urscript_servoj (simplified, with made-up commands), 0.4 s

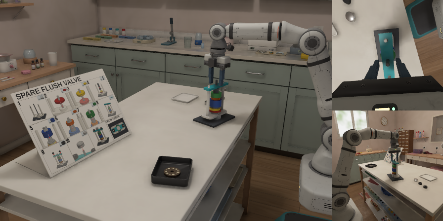R joints 1 16 77 0 87 -68, 577 -8 185, 0 0 -100, -92 39 0, 44. Torso joints 245. Base. Camera 261 1426 597, 34 -87 -35, -93 -36 0
servoj([0.0135, 0.2763, 1.3466, -0.0038, 1.5196, -1.1804])
rq_move(152)
set_torso([0.245])
set_base([0.000, 0.000, 0.0000])

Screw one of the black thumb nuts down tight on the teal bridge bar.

servoj([0.0220, 0.2869, 1.2511, -0.0037, 1.6050, -1.1893])
set_base([0.000, 0.000, -0.0002])
